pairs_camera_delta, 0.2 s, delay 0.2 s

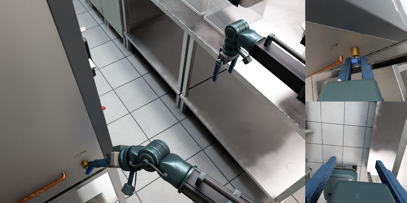R 306 -118 1142, 0 59 81, 84 -44 32, 80. L -178 194 808, -76 24 60, 65 21 73, 17. Camera 1857, 0 -59 -81

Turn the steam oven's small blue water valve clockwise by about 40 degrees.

R: position x=-1 y=+0 z=+1 | L: position x=+3 y=+6 z=-2 rotation rx=-1.2 ry=+0.3 rz=+0.2 grip=+55
